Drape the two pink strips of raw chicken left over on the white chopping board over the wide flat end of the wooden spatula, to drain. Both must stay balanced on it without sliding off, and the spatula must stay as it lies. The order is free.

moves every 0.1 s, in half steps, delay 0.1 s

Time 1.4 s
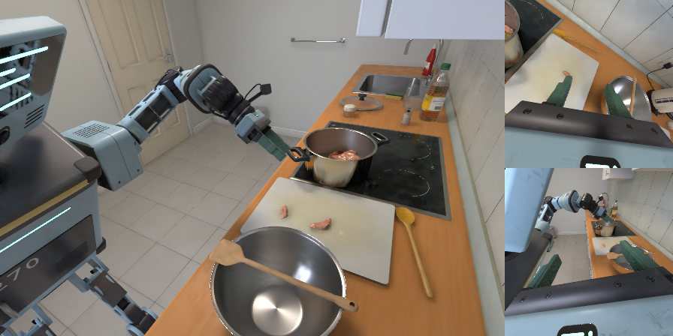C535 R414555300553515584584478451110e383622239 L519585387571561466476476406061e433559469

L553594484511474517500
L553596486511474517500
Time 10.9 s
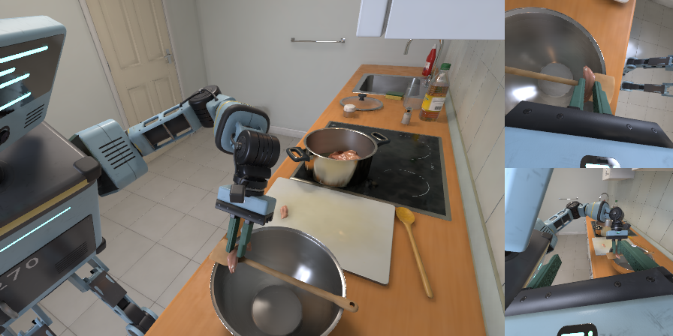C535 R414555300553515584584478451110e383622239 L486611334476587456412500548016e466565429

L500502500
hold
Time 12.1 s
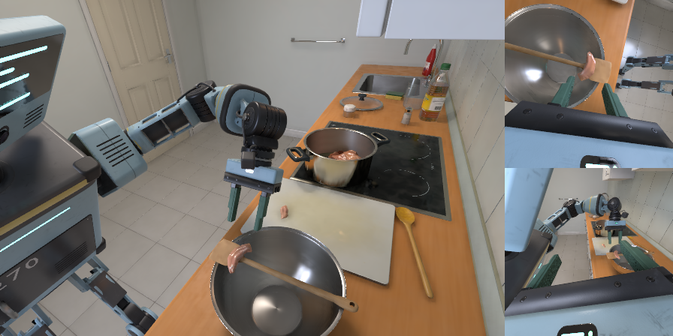C535 R414555300553515584584478451110e383622239 L493600347478586455410500543052e463563435

L547498597500486500500
L547500597500486500500
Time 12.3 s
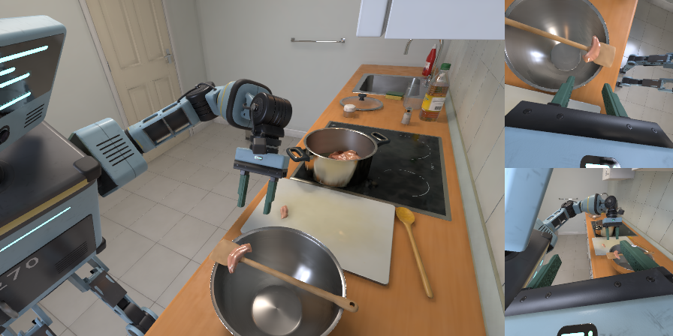C535 R414555300553515584584478451110e383622239 L498599357480586453408500539052e461565441

L547502599502486500500
L549502599502486500500
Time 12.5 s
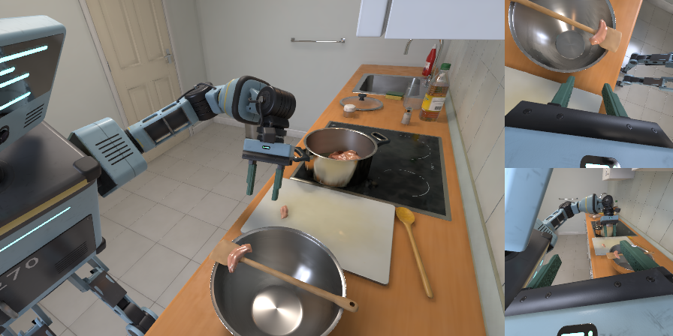C535 R414555300553515584584478451110e383622239 L503599368483586452406500534052e459567447

L547512597500488500500e486526533
L547526593500488500500
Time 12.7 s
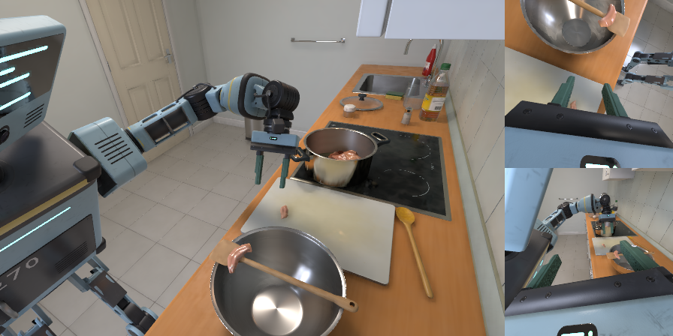C535 R414555300553515584584478451110e383622239 L508600378485586452404500529052e457568451

L542550581502486500500
L533572566502486500500
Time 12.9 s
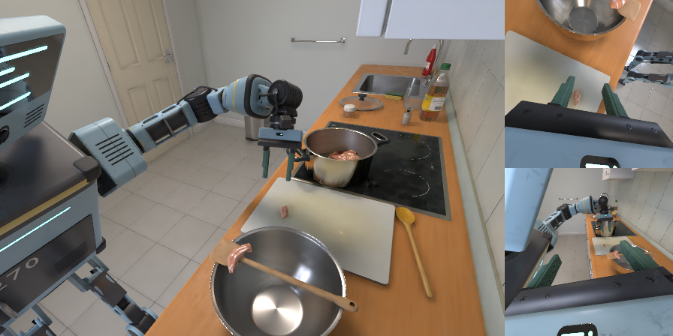C535 R414555300553515584584478451110e383622239 L513603388488586451403500525052e455572454

L523590546500486500500
L516596529500486500500
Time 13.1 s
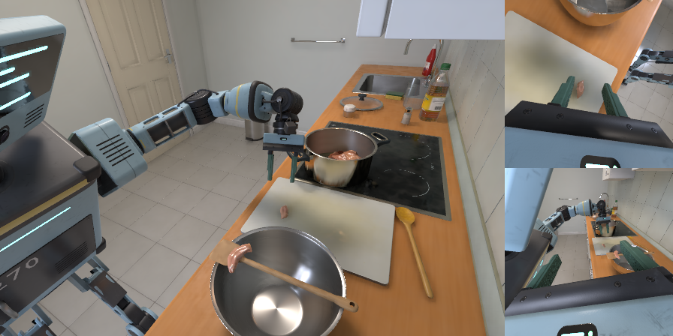C535 R414555300553515584584478451110e383622239 L516612395490587451402500520052e454575457

L511588517500490500500
L507574512500492500500
